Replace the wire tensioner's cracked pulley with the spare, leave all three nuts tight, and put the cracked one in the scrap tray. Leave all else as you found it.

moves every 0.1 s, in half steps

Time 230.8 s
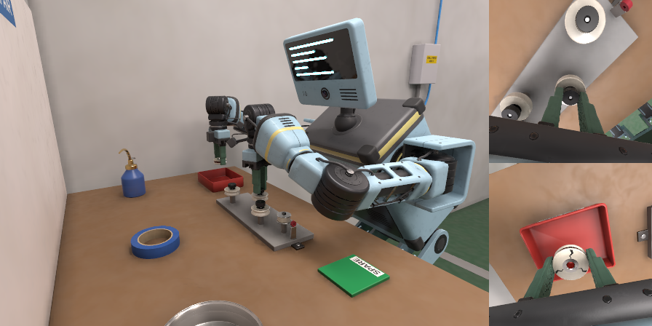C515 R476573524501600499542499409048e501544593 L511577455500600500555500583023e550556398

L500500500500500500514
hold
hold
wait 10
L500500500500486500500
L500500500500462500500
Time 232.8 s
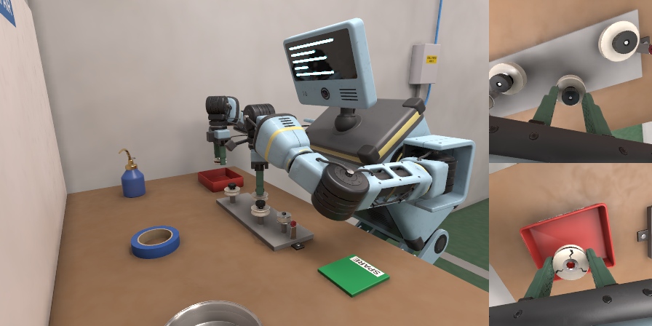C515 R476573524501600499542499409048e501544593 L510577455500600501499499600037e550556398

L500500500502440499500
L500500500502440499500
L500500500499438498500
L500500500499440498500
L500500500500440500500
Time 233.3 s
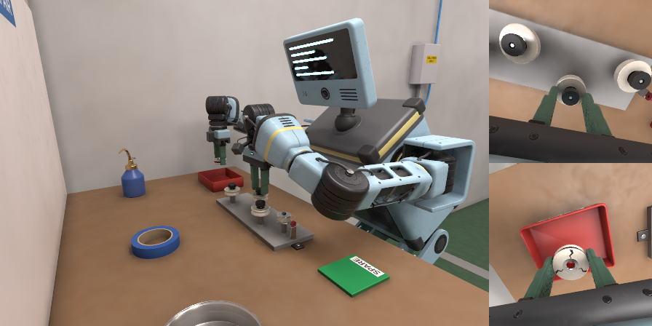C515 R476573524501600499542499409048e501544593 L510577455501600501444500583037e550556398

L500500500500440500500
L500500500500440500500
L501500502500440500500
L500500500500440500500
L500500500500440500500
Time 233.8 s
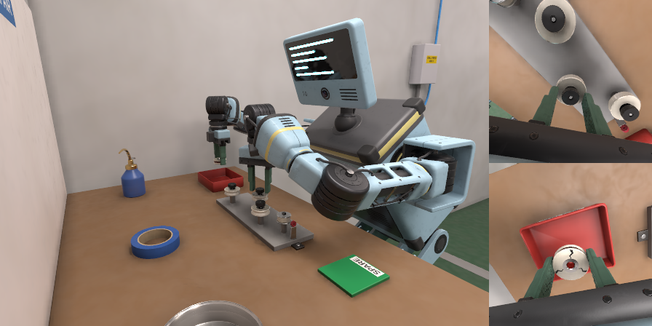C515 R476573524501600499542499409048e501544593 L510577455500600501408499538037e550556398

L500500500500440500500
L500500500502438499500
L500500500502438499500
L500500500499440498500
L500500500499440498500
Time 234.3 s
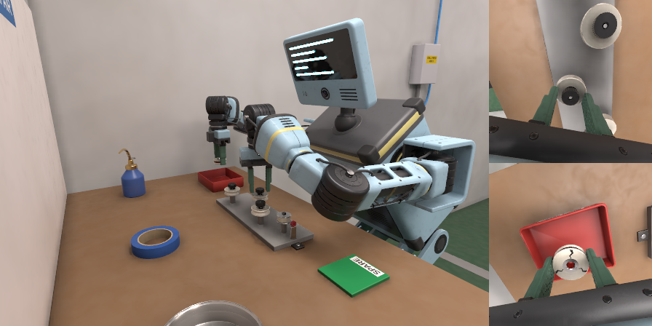C515 R476573524501600499542499409048e501544593 L510577455500600501402500481037e550557398

L500500500500440500500
L499500498500440500500
L499500498500440500500
L500500500500440500500
L501500502500440500500
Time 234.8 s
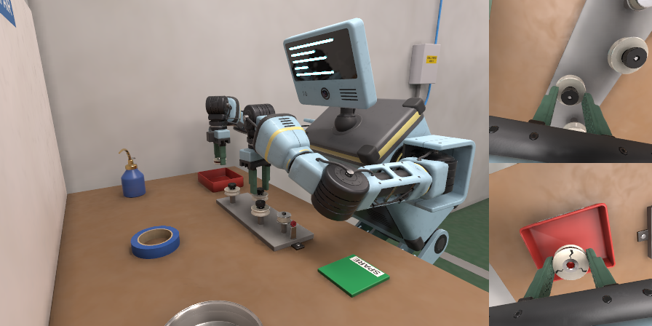C515 R476573524501600499542499409048e501544593 L510577455499600501428500431037e550557398

L501500502500452500500
L500500500500478500500
hold
hold
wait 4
L502500499500500500496
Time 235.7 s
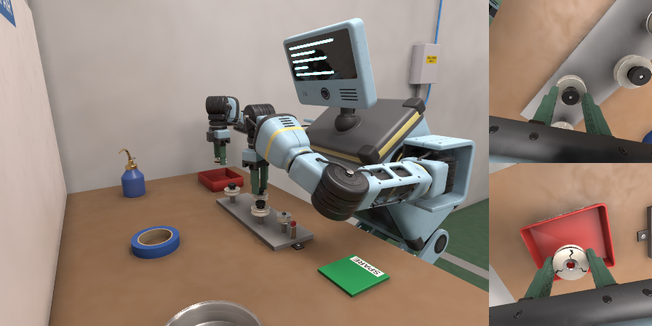C515 R476573524501600499542499409048e501544593 L510577455499600501444500417037e550557398

hold
L500500500500500500496
hold
hold
hold
L500500500500500500496
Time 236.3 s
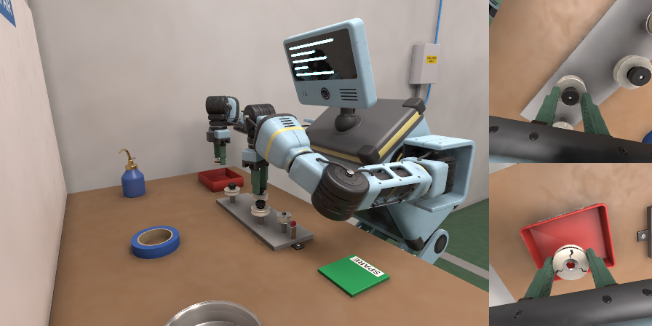C515 R476573524501600499542499409048e501544593 L510577455499600501445500417033e550557398

hold
L500500500500500500496
hold
L500500500500500500496
hold
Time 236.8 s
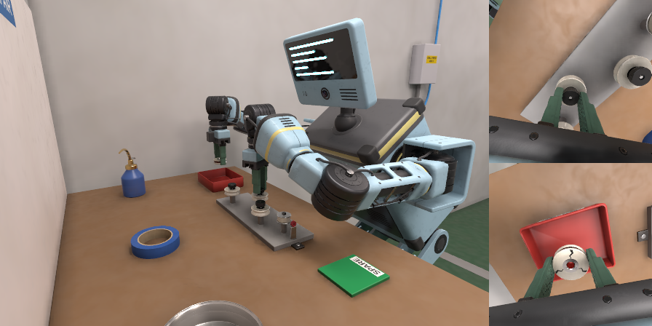C515 R476573524501600499542499409048e501544593 L510577455499600501444500417024e550557398

L500500500500500500496
hold
L500500500500500500496
L500500500500500500505
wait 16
L500500500500518500500
L500500500500550500500
L500500500500572500500
L500500500500578500500
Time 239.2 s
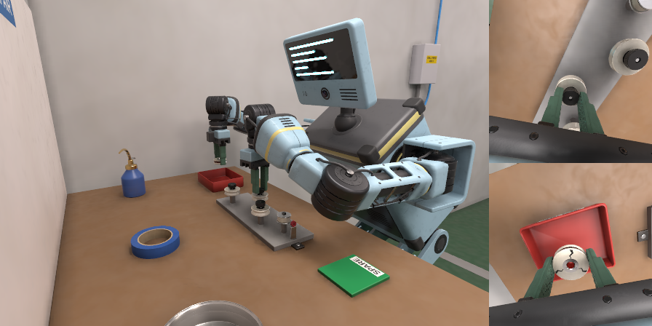C515 R476573524501600499542499409048e501544593 L510577455500600501425500433023e550557398

L500500500500576500500
L500500500500576500500
L500500500500578500500
L500500500500578500500
L500500500501578502500
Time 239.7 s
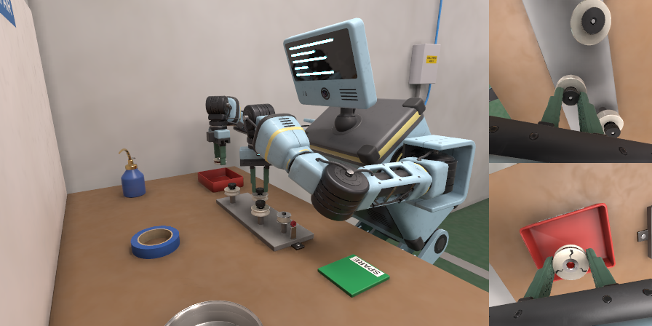C515 R476573524501600499542499409048e501544593 L510577455500600501400500509023e550556398

L500500500501578502500
L500500500500578500500
L500500500500578500500
L500500500501578502500
L500500500499578503500
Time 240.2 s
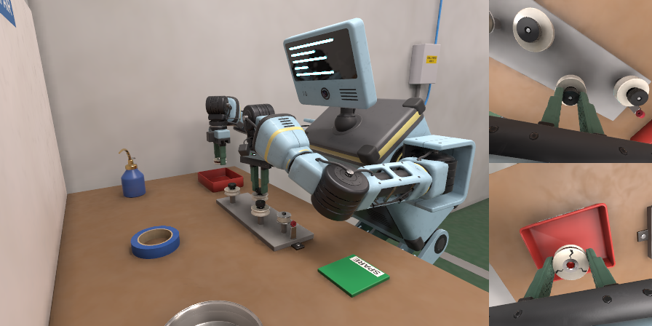C515 R476573524501600499542499409048e501544593 L510577455501600501433500574023e550557398

L500500500499578503500
L500500500500580500500
L500500500500580500500
L500500500500580500505
L500500500500568500500
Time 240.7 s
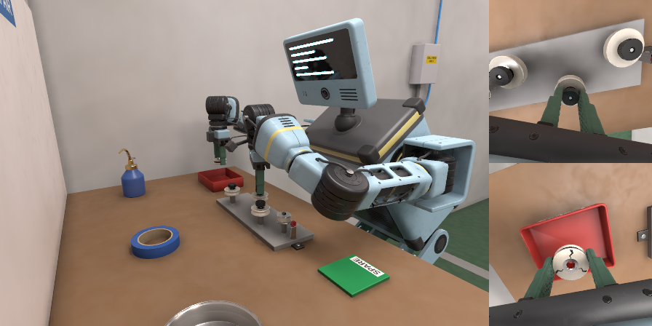C515 R476573524501600499542499409048e501544593 L510577455500600500501500600025e550556398

L500500500500546500500
L500500500501532502500
L500500500501528502500
L500500500500526500500
L500500500500526500500
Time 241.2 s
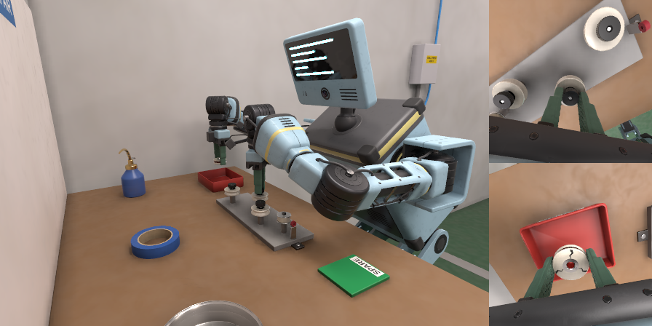C515 R476573524501600499542499409048e501544593 L510577455500600501533499594024e550557398

L500500500500528500500
L500500500500526500500
L500500500500526500500
L500500500500520500500
L502500499500510500500
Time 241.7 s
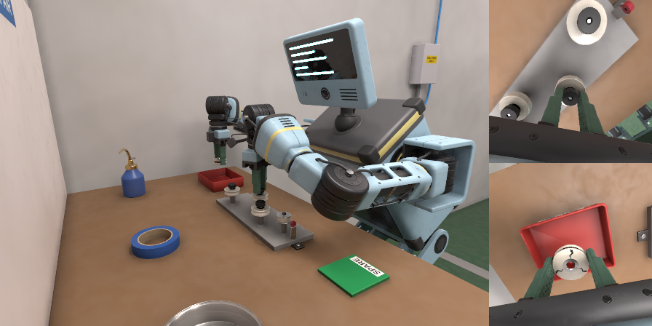C515 R476573524501600499542499409048e501544593 L510577455500600501555499584024e550557398

hold
hold
L500500500500500500515
L500500500500500500513
hold
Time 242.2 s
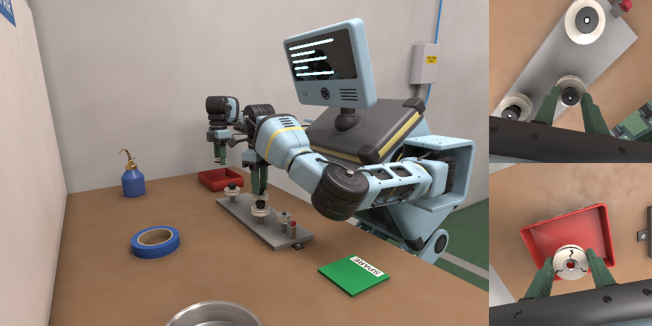C515 R476573524501600499542499409048e501544593 L510577455500600501555500583035e550557398

hold
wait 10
L500500500500486500500
L500500500500462500500
L500500500500444500500
L500500500500440500500
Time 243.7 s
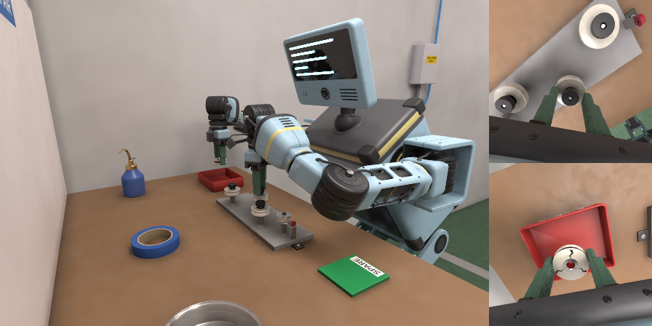C515 R476573524501600499542499409048e501544593 L510577455500600501533500595037e550557398

L500500500500440500500
L502500499500440500500
L502500499500440500500
L500500500502440499500
L498500501502440499500
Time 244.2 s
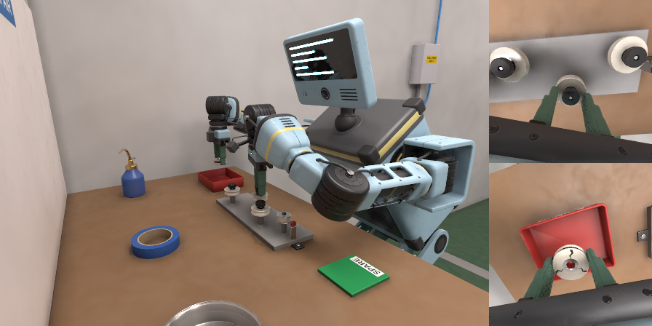C515 R476572524501600499542499409048e501544593 L510577455500600501476499597037e550557398

L500500500499440498500
L500500500499440498500
L500500500500440500500
L500500500500438500500
L500500500500438500500
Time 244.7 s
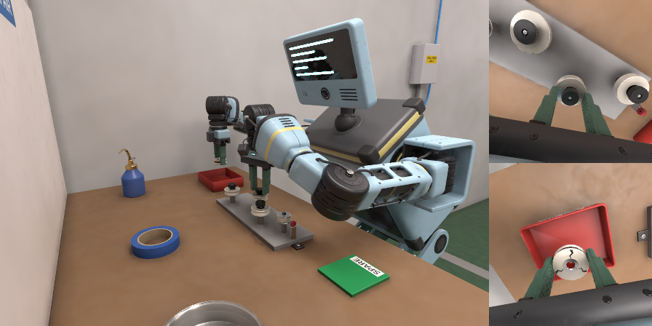C515 R476573524501600499542499409048e501544593 L510577455500600501426499567037e550557398

L501500502500440500500
L501500502500440500500
L500500500500440500500
L499500498500440500500
L499500498502440499500
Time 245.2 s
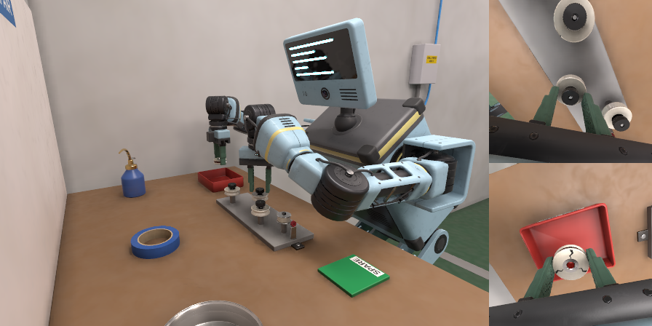C515 R476573524501600499542499409048e501544593 L510577455499600501401499516037e550557398

L502500499502440499500
L502500499499440498500
L500500500499440498500
L501500502500440500500
L501500502500440500500
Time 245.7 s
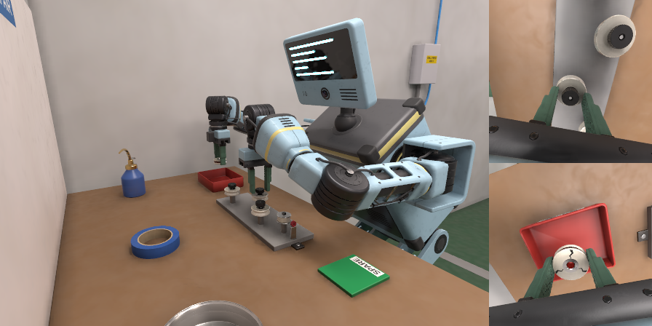C515 R476573524501600499542499409048e501544593 L510577455500600501407500464037e550556398

L500500500500440500500
L500500500500440500500
L499500498500440500500
L499500498500454500500
L500500500502478499500
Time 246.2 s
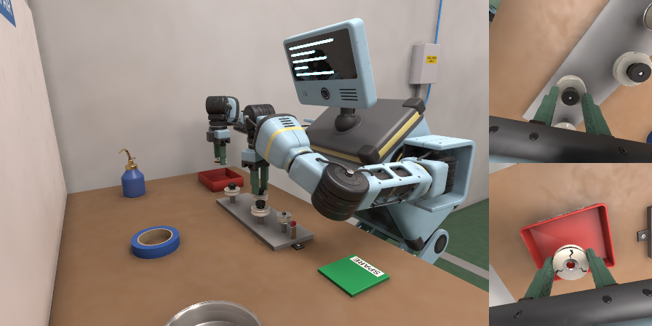C515 R476573524501600499542499409048e501544593 L510577455500600500443500418037e550556398

hold
L500500500500500500500
hold
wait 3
L500500500500500500496
hold
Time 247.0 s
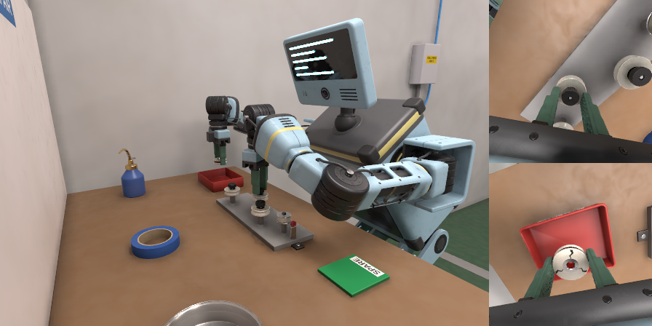C515 R476573524501600499542499409048e501544593 L510577455500600501445501417033e550557398

L500500500500500500496
hold
L500500500500500500496
hold
L500500500500500500496
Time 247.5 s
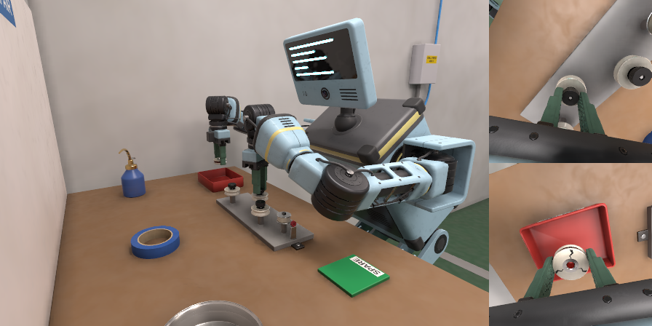C515 R476573524501600499542499409048e501544593 L510577455500600501445501417024e550557398

hold
L500500500500500500496
L500500500500500500505
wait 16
L500500500500518500500
L500500500500550500500
L500500500500572500500
L500500500500568500505
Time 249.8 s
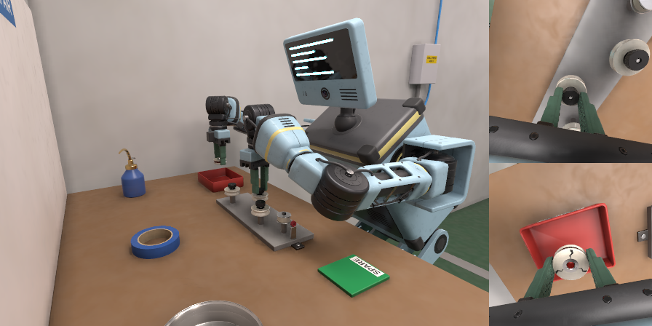C515 R476573524501600499542499409048e501544593 L510577455500600501421501438025e550557398

L500500500500546500500
L500500500500532500500
L500500500500526500500
L500500500500526500500
L500500500500526500500
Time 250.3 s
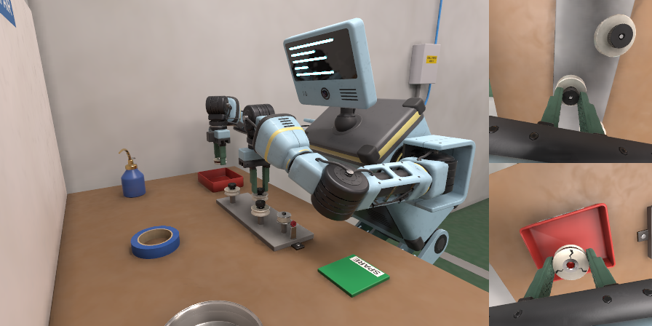C515 R476572524501600499542499409048e501544593 L510577455500600501406501467024e550557398

L500500500501528502500
L500500500499528503500
L500500500498526501500
L500500500500538500500
L500500500500560500500
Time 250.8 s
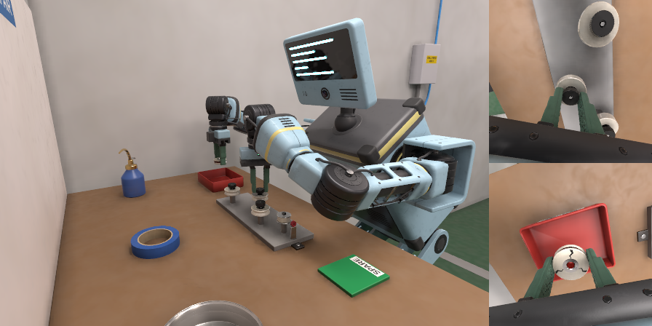C515 R476573524501600499542499409048e501544593 L510577455500600501400500495024e550557398

L500500500500574500500
L500500500500578500500
L500500500500580500500
L500500500499578503500
L500500500501566502500
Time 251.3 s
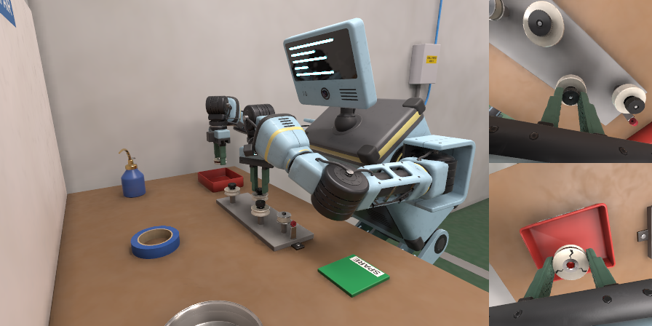C515 R476572524501600499542499409048e501544593 L510577455500600501422500563024e550557398

L500500500500546500500
L500500500500532500500
L500500500500528500500
L500500500500526500500
L500500500500526500500
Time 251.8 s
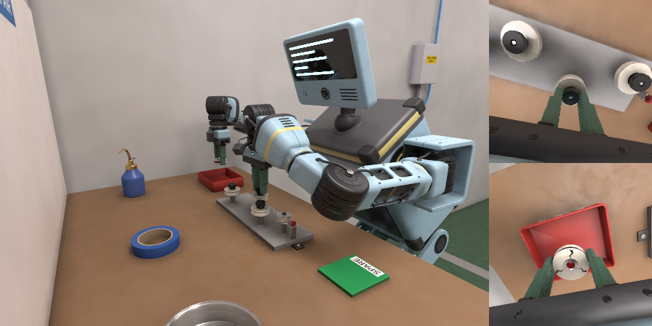C515 R476572524501600499542499409048e501544593 L510577455500600501445500584024e550557398

L500500500500526500500
L500500500501526502500
L500500500501526502500
L500500500500540500500
L501500502500560500500
